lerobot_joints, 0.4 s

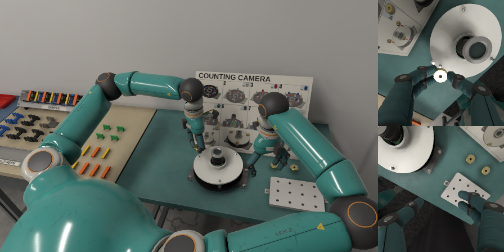R joints 115 80 -65 109 -75 100 -88, 483 -240 136, 1 0 -100, 82 -57 1, 67, tips 0 -43 145, 12 41 146, -12 41 146. L joints 126 44 -73 97 -77 95 -45, 475 3 117, 1 0 -100, -60 -80 -1, 17, tips 0 19 144, 12 -16 146, -12 -16 146. Torso joints 363. Base. Camera -59 -406 789, 59 48 -65, 57 -82 -9
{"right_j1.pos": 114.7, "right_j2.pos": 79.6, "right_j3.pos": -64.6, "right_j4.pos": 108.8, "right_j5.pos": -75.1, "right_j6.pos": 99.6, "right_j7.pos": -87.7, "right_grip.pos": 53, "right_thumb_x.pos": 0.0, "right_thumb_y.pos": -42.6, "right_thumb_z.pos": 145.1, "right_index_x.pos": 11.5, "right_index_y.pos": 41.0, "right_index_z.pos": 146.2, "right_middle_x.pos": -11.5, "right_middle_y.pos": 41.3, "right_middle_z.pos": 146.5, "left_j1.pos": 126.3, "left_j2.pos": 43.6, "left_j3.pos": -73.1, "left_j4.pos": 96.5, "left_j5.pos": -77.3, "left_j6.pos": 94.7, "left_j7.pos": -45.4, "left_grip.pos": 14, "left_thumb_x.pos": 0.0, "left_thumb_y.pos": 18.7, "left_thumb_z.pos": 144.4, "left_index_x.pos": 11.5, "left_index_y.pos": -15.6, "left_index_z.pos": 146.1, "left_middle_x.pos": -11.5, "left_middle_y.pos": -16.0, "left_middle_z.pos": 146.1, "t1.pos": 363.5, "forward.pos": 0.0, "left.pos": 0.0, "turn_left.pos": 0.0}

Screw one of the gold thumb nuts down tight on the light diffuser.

{"right_j1.pos": 114.7, "right_j2.pos": 79.7, "right_j3.pos": -64.6, "right_j4.pos": 108.8, "right_j5.pos": -75.1, "right_j6.pos": 99.6, "right_j7.pos": -87.7, "right_grip.pos": 54, "right_thumb_x.pos": 0.0, "right_thumb_y.pos": -42.9, "right_thumb_z.pos": 145.2, "right_index_x.pos": 11.5, "right_index_y.pos": 42.1, "right_index_z.pos": 146.3, "right_middle_x.pos": -11.5, "right_middle_y.pos": 41.7, "right_middle_z.pos": 146.5, "left_j1.pos": 124.7, "left_j2.pos": 43.7, "left_j3.pos": -73.7, "left_j4.pos": 97.4, "left_j5.pos": -78.7, "left_j6.pos": 93.4, "left_j7.pos": -45.2, "left_grip.pos": 2, "left_thumb_x.pos": 0.0, "left_thumb_y.pos": 7.0, "left_thumb_z.pos": 139.3, "left_index_x.pos": 11.5, "left_index_y.pos": -6.4, "left_index_z.pos": 142.6, "left_middle_x.pos": -11.5, "left_middle_y.pos": -6.6, "left_middle_z.pos": 142.6, "t1.pos": 363.5, "forward.pos": 0.0, "left.pos": 0.0, "turn_left.pos": 0.0}
